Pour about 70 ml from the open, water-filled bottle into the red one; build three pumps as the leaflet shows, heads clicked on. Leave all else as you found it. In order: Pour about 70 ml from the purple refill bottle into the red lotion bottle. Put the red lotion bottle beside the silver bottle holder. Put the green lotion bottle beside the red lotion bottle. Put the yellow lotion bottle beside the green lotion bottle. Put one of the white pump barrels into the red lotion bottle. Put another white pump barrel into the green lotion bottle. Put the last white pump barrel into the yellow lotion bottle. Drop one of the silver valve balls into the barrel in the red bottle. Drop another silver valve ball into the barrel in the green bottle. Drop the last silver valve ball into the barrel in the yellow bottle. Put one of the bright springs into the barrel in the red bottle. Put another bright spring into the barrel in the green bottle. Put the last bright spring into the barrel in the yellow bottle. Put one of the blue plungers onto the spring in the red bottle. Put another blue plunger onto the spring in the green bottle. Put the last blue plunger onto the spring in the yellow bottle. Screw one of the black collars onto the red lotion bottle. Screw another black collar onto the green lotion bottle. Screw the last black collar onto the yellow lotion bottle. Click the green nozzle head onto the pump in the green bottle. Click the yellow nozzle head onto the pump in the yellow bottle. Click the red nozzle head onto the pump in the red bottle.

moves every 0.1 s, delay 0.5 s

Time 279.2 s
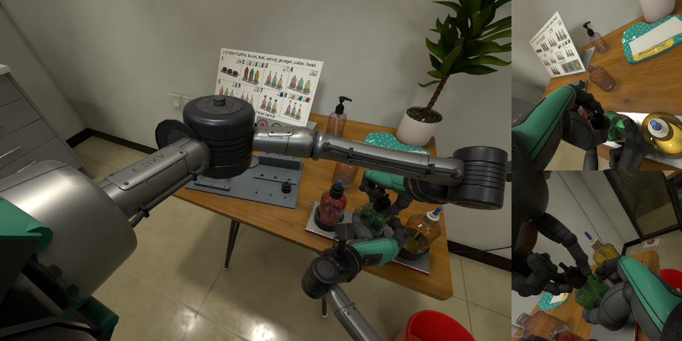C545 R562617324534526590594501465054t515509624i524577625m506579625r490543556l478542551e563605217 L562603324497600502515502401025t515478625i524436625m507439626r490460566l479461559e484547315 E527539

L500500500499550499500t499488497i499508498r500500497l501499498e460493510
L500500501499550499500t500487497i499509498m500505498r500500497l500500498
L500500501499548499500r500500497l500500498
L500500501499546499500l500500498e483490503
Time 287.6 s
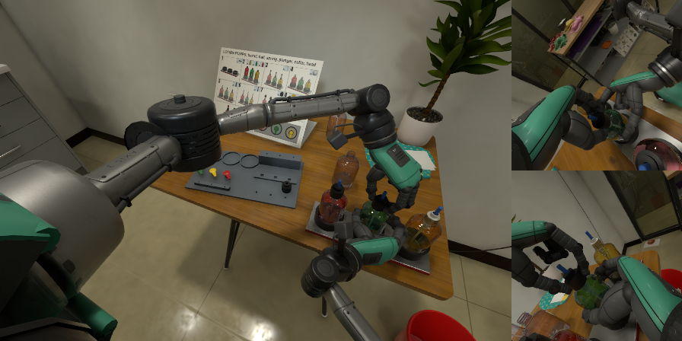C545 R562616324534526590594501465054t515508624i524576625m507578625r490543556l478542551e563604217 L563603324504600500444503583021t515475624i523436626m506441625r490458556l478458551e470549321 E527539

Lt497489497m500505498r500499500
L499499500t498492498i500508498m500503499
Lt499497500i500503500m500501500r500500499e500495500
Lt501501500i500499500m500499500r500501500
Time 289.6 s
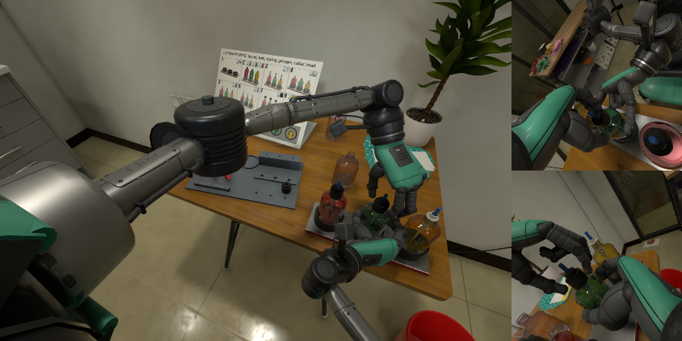C545 R563617324534526590594501465054t515508624i524576625m507578625r490543556l478542551e563605217 L563603324504600499465503594039t515481624i523426626m506426625r490459564l479461559e481548317 E527539

L499499499499461499500t500495500i500505500m500505500
L500499499499472498500i500505500
L500499499500485499500t500496500i500505500m500505500e493489502
Lt500496500i500506500m500505500
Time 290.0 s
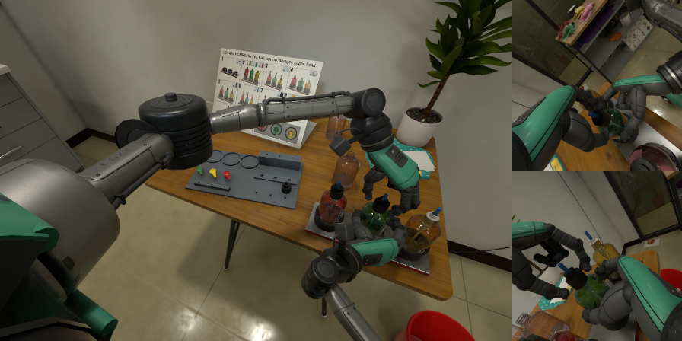C545 R563617324534526590594501465054t515508624i524577625m507578625r490543556l478542551e563604217 L563603324503600501424501565039t515480624i523426626m506426625r490459566l479461560e467549322 E527539

L500499500500499500500t499496500i500506500m500505500
L500500500t499500500i500501500m500505500
Li500500499m500505500
L500500500500501500500m500505500
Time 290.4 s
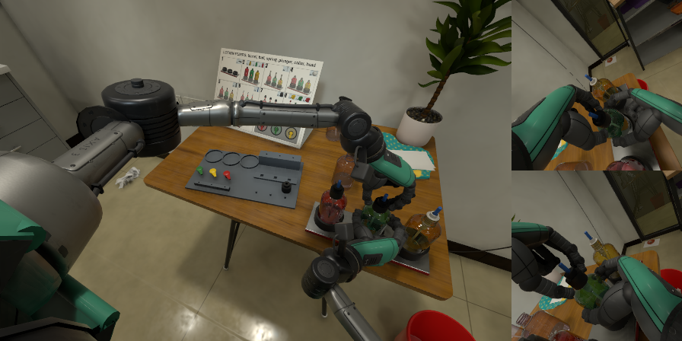C545 R563617324534526590594501465054t515508624i524577625m507578625r490543556l478542551e563605217 L562603324503600502402503521030t516476624i523431626m506431625r490459566l479461560e455544325 E527539

L500500500500509500500m500505500
L500500500500517500500t500496500i500502500m500501500
L500500500500521500500t501492498i500504499m500502498r500500499l500500499
L500500500500520500500r500500497l501500497
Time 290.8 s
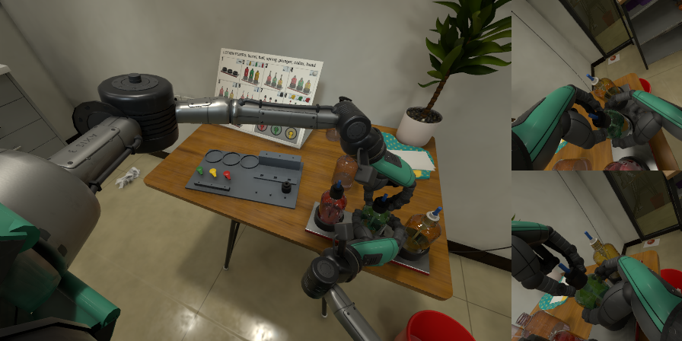C545 R562617324534526590594501465054t515508624i524577625m507578625r490543556l478542551e563605217 L562603324503600502402503519024t515474625i524434626m506436625r490459566l479461560e454542325 E527539

L500500500500513500500t500494498i499505499
Lt499493499i499507499r500500497l501499497
Lt499492498m500502499r500500497l500500497
Lt499491498i499508498l500500498
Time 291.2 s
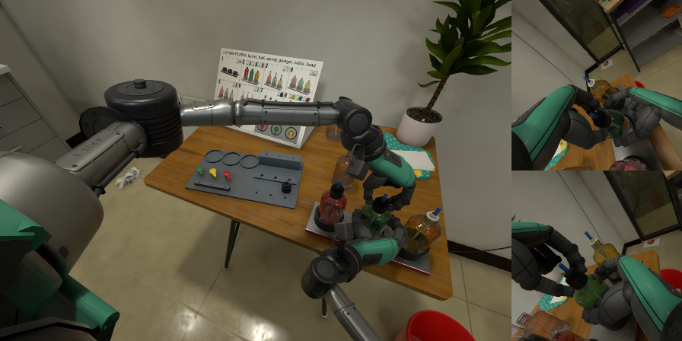C545 R562617324534526590594501465054t515508624i524577625m507578625r490543556l478542551e563605217 L563603324504600501406503534022t515474625i524433626m506440625r490459566l479461559e456544325 E527539

Lt499493498i500506498l500500499
Lt500498500i500502500m500501500r500500501l500500501
L500499500t500501500i500499500m500499500
Lt500502500i500499500m500498500
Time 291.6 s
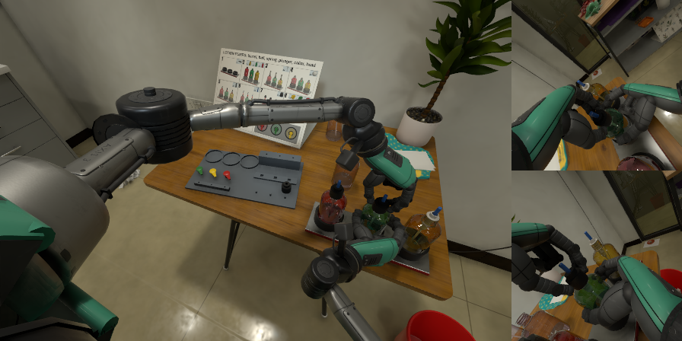C545 R562617324534526590594501465054t515508624i524576625m507578625r490543556l478542551e563605217 L563603324504600501412503548020t516472624i523433626m506441624r490459562l479460556e459547324 E527539

Lt500502500i500498500m500498500
Lt500503500i500498500m500497500
Lt500506500i500495500m500492500r500500501l501500501
Lt499506500i500495499m500486500r500500502l500500502
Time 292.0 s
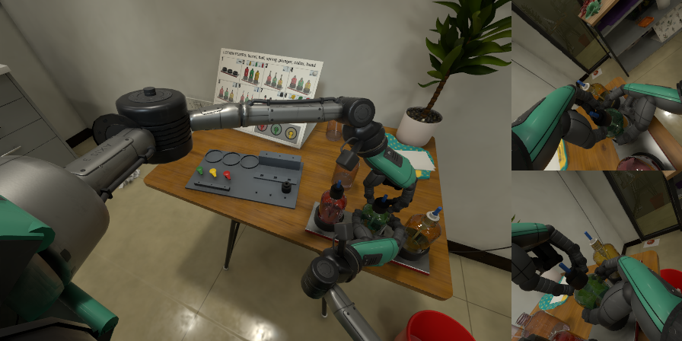C545 R562617324534526590594501465054t515508624i524576625m507578625r490543556l478542551e563605217 L563603325504600501412503548021t517472624i524432626m506441624r490460561l479461555e459547324 E527539

Li500497500m500489501
Lm500495501r500500502l500500502
Lt499501500i500501500r500500502l500500502
Lr500500502
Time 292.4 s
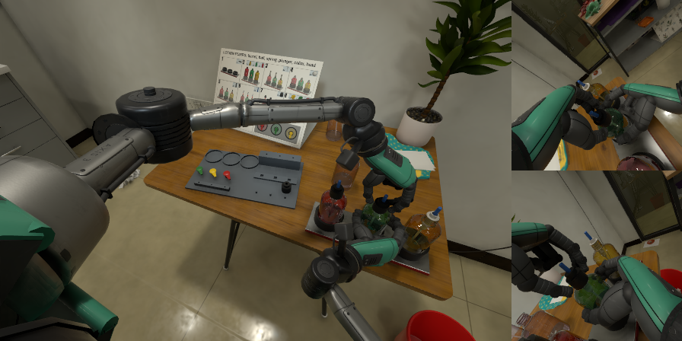C545 R563617324534526590594501465054t515508624i524577625m507578625r490543556l478542551e563605217 L563603325504600501412503548026t516475624i524429626m506437624r490460562l479461556e459547324 E527539

L500500500500499500500
L500500500500491500500
L499500500500481500500
L499500500501471501500e487481504
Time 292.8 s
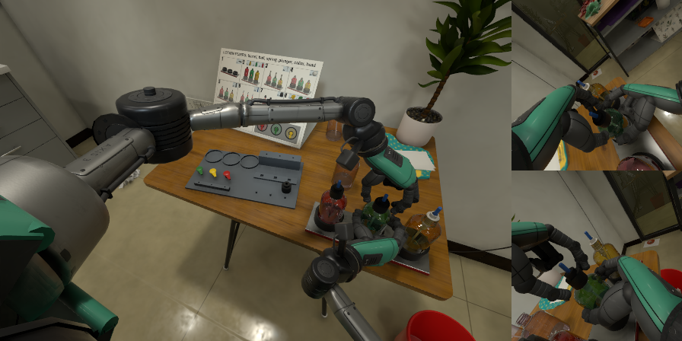C545 R563617324534526590594501465054t515508624i524577625m507578625r490543556l478542551e563605217 L563603324504600501412503548039t516480624i524425626m506425625r490460564l479461558e459547324 E527539

L499500499500465501500
L499500498500461500500e492493501
L499501497500459500500e495512499
L500500499500460500500t500497500i500504500m500504500
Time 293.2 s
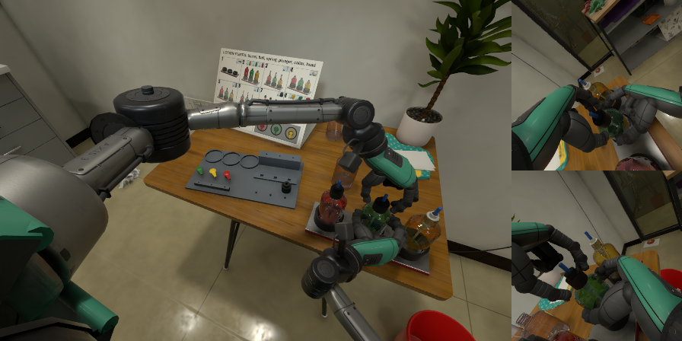C545 R563617324534526590594501465054t515508624i524577625m507578625r490543556l478542551e563605217 L563603325504600501408503540039t515480624i524426625m506426625r490460566l478461559e458547324 E527539

L500499500500466500500t500495500i500505500m500505500
L501498500501474500500i500505500m500505500
L500500499501486500500t500496500i500505500m500505500
L500500499t500496500i500505500m500505500
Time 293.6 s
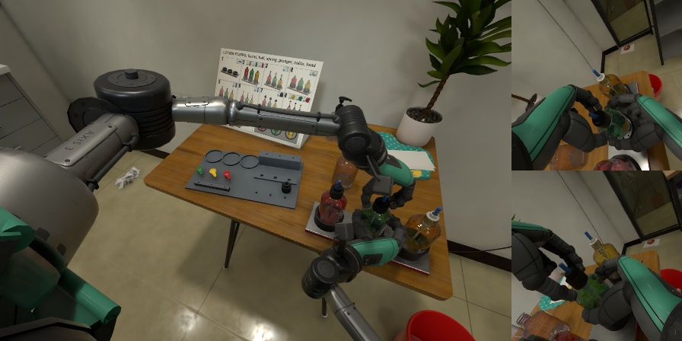C545 R563617324534526590594501465054t515508624i524577625m507578625r490543556l478542551e563605217 L562604324502600503400502491039t515480624i524426625m506426625r490460566l478461559e454541325 E527539

Lt500501500i500505500m500505500
Li500501500m500505500
Lm500505500
L500500500500502500500m500505500
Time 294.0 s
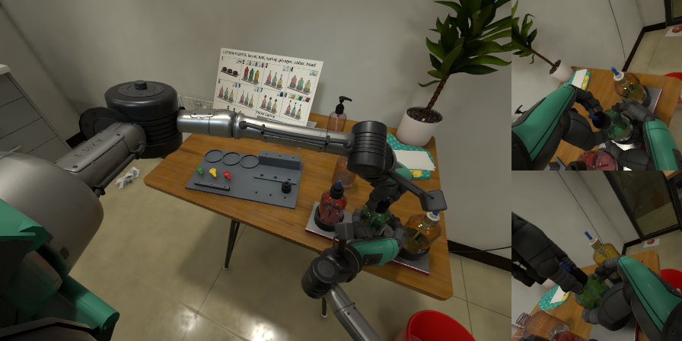C545 R563617324534526590594501465054t515508624i524577625m507578625r490543556l478542551e563605217 L562603324501600504414503449030t515476624i524432625m506431625r490460566l478461559e455545325 E527539

L500500500500507500500m500505500
L500500500500514500500t501498500i500502500m500501500
L500500500500522500500t501493499i500504499m500502499r500500499
L500500500499526500500r500500497l501500497
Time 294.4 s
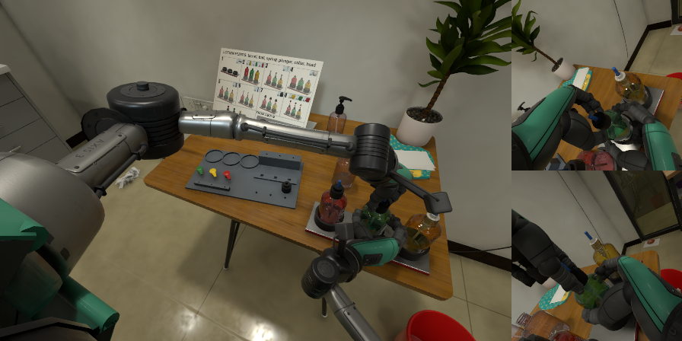C545 R563617324534526590594501465054t515508624i524577625m507578625r490543556l478542551e563605217 L562603324501600504414503448025t514477624i524435626m506438625r490460566l478461559e456545324 E527539

L500499501499522500500t500493499i499504499m500502499
L500499500500516499500t499493499i499505499m500502499r500500497
Lt499493498i499506498r500500497l500500498
L500500499500503500500t499493498i499507498l500500498
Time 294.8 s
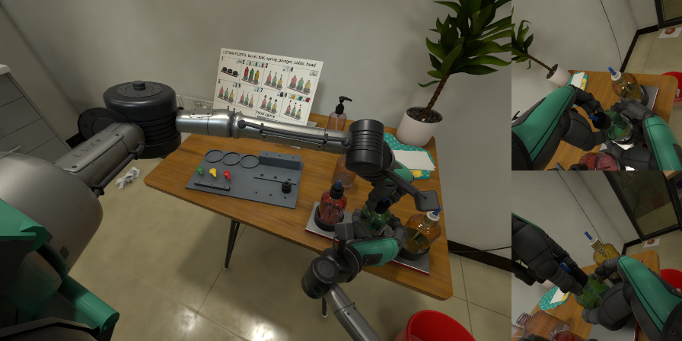C545 R562617324534526590594501465054t515508624i524577625m507578625r490543556l478542551e563605217 L562603324501600504408503461023t515476624i524435626m506441626r490460566l478461559e455545325 E527539

Lt499490498i499509498m500504499r499500497l500499498
Lt499489498i499510498r499500497l501499498
Lt499493498i500506498m500502499r500500499l500500499
L500500500t500499500i500501500m500499500r501500501l500501501
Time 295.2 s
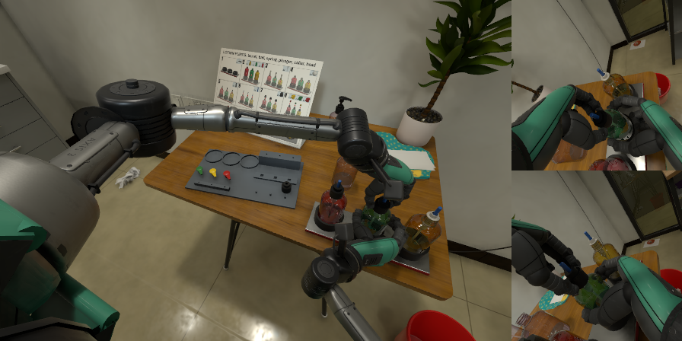C545 R563617324534526590594501465054t515509624i524577625m507578625r490543556l478542551e563605217 L562603324502600503401503488020t516474624i524435626m506443625r491460562l479461556e453544325 E527539

Lt500501500i500499500m500498500
Lt500502500i500498500m500497500
Lt500502500i500498500m500497500r500500501
Lt500503500i500497500m500497500
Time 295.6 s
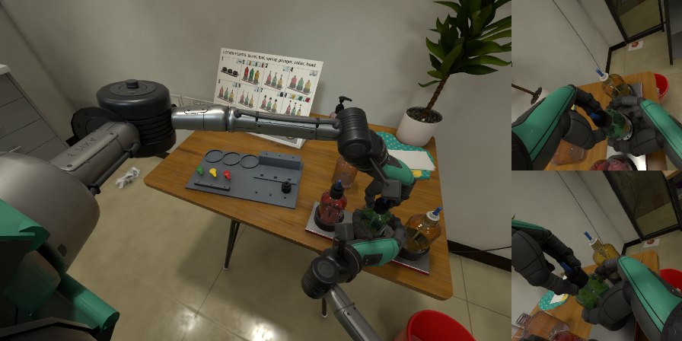C545 R562617324534526590594501465054t515509624i524577625m507578625r490543556l478542551e563605217 L562603324502600503401503489018t516473624i524436626m507444625r490460559l479460554e453544325 E527539

Lt500506500i500494500m500490501r499500502l500500501
Lt500506500i500493500m500486501l500500502
Lt500503500r500500502
Lr500500502l500500502
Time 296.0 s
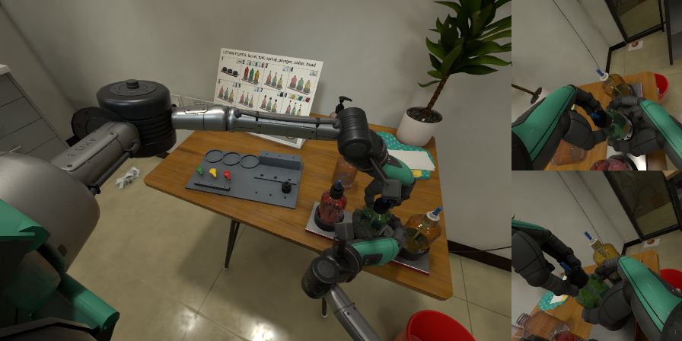C545 R563617324534526590594501465054t515509624i524577625m507578625r490543556l478542551e563605217 L562603325502600503401502489023t516475624i524433626m507441624r491460560l479461555e453544325 E527539

Lr500500502
Lm500499500r500500502l500500502
Rt499509500i499496500m500496500 L500496500r500500502
Rt500502500i500499500m500499500 L500484500l501500502
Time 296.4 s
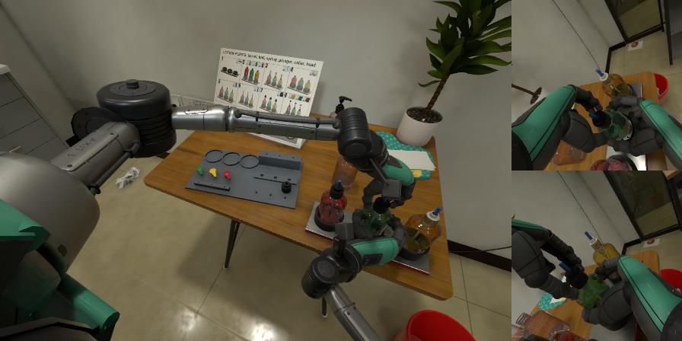C545 R563617324534526590594501465054t515509624i524577625m507578625r490543556l478542551e563605217 L562603324502600503401502489035t516480624i524428626m507432625r490460562l478461556e453545325 E527539

Rt500499500i500501500m500501500 L500472500t499500500e498484502
Rt500499500i500501500m500501500 L498466501
R499500496t500498500i500502500m500502500 L495469503
R495499486t500498500i500503500m500503500 L490478508
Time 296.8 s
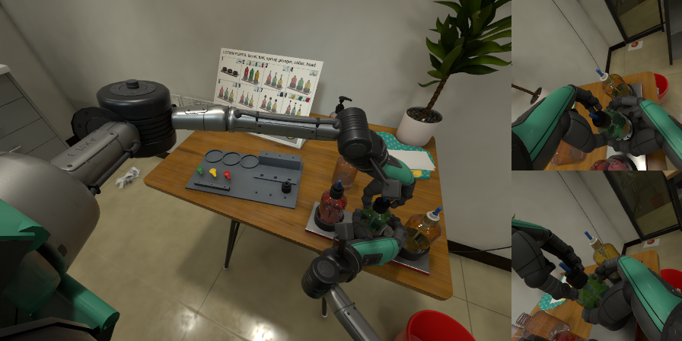C545 R563617324534526590594501465054t515509624i524577625m507578625r490543556l478542551e563605217 L562603324502600503401502489040t516481624i524425626m507426626r490460564l478461558e453544325 E527539

R491500476t500494500i500509500m500509500r500499502l500499501 L483488514499501500500
R489500469t500492500i500512500m500511500r500500504l501497503 L474496520
R491500467t500495500r500498506l500499504e506500477 L467502526
R499499467t499500500r500499503l501499503 L462510530499501501500
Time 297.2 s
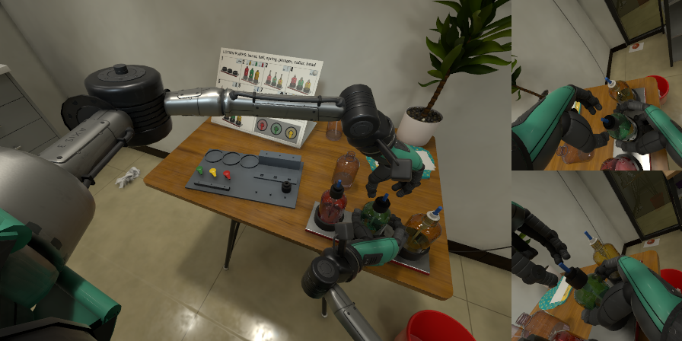C545 R562617324534526590594501465058t515506624i524578625m507580626r490543556l478542551e563605217 L562592325502600503401503489041t515481624i524425626m507426626r490460566l479461560e452539325 E527539

R510499471t500502500r500498504l500501504 L461517531
R522500476t500502500r500498503 L463526530499501501500e473509494
R529500481r500499503l500500503 L465531528e477509494
R532500483r500500502 L466535527499501501500
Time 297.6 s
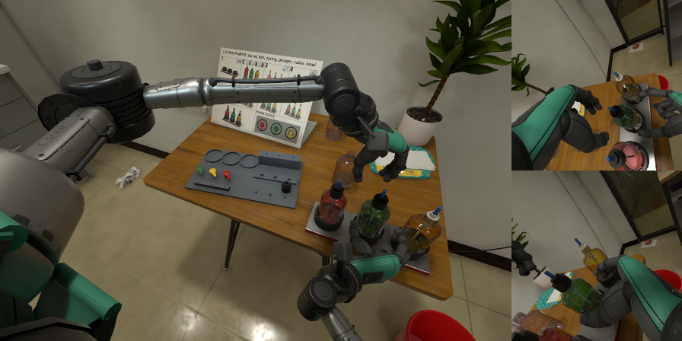C545 R559617313534527590594501465075t515499624i524589626m507590626r490542559l478540553e563606210 L553588331502600503401503490041t515481624i524425626m507426626r490460566l479461560e445538326 E527539

R531500485 L466536527
R525499488 L466535527
R518499491r500500501l501499501e515491490 L467533525
R509500495 L471530523500501500500
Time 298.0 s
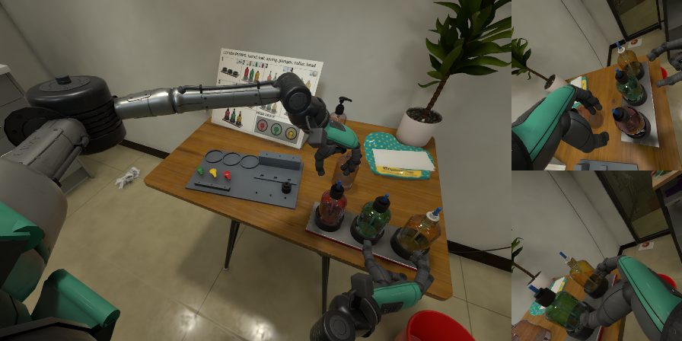C545 R565617302534526590594501465076t515501624i524592625m507592626r490540564l478540557e569604200 L538597344501600502400501492041t515481624i524425626m507426626r490460566l479461560e433541324 E527539

L477526519500501501500
L485522512
L492517506
L497509502500500500500
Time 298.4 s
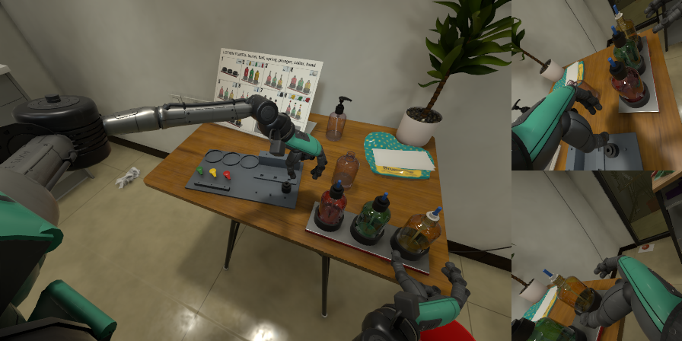C545 R576617296534526590594501465076t515501624i524592625m507592626r490540565l478540559e578600192 L524611355501600501400501492041t515481624i524425626m507426626r490460566l479461560e425546321 E527539

hold
hold
R504500509 L503506502
R507500519 L506512503
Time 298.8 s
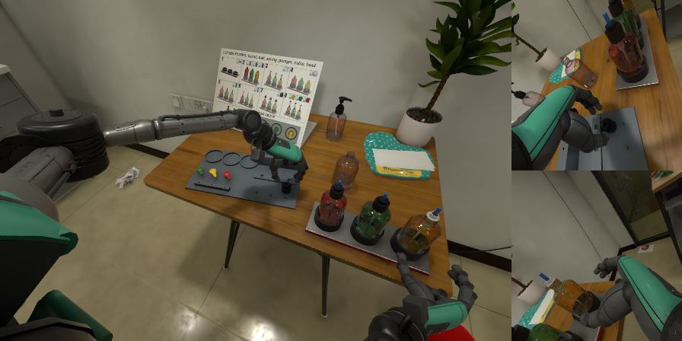C545 R577617296534526590594501465076t515501624i524592625m507592626r490540566l479539560e580599190 L516622362500600500400500494041t515481624i524425626m507426626r490460566l479461560e423551319 E527539

R509500525 L505516502
R509499526 L502515501501500499500e505504501
R509499524 L500513500
R508499522 L500510500t500497500i500505499m500503499
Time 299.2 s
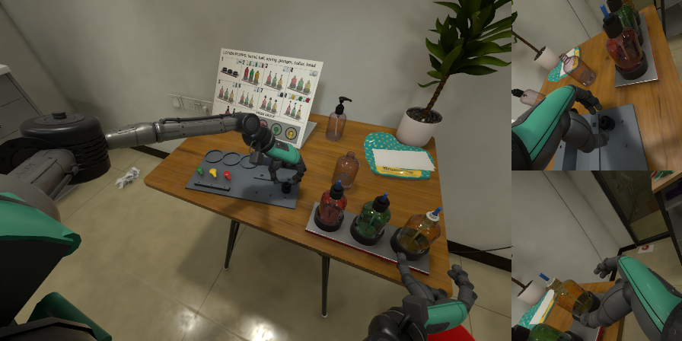C545 R577617296534526590594501465076t515501624i524592625m507592626r490540566l479539560e580599191 L516623363500600500400500494041t515481624i524425626m507426626r490460566l479461560e424552319 E527539

R507500519 Lt500495500i500507499m500506499
R506500515e502499513 L500502500m500505500
R503500509e503499508 Lt500496500i500504500m500504500
R501499503 Lt500496500i500504500m500504500
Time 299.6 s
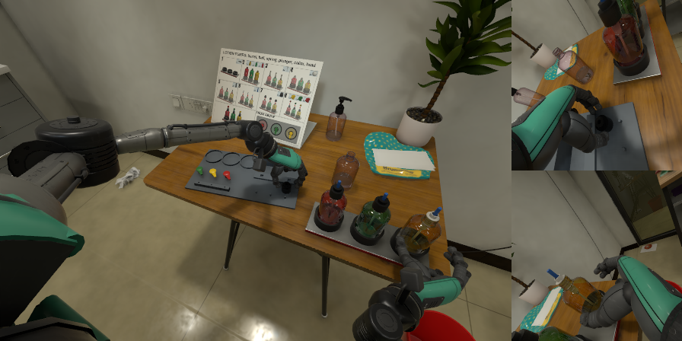C545 R581617306534526590593501464076t515501624i524592625m507592626r490540566l479539560e579600197 L517630363501600500400501494041t515481624i524425626m507426626r490460566l479461560e426555319 E527539

Lt500496500i500504500m500505500
Lt500496500i500504500
Lt500501500i500499500m500504500
Rt500506500i500495500m499495500 Lt500498500i500501500m499500500
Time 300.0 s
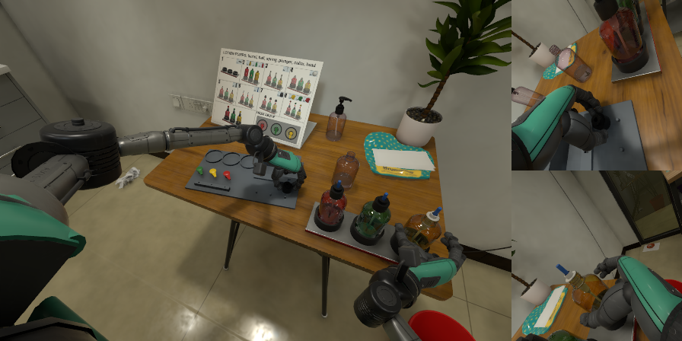C545 R584617313534526590594501465076t515501624i524592625m507592626r490540566l479539560e578601203 L517632363501600501400501494030t515477624i524432625m507431625r490460566l479461560e427556319 E527539

Lt501493498i499503499m500502499l500500499
Rt500506500i500495500m500495500 Lt501487497i499506498m500503498r500500497l500500497
Rt500505500i500495500m500495500 Lt501490498i499505499
Rt500505500i500495500m500495500 Lm500504499r500500497l501500497
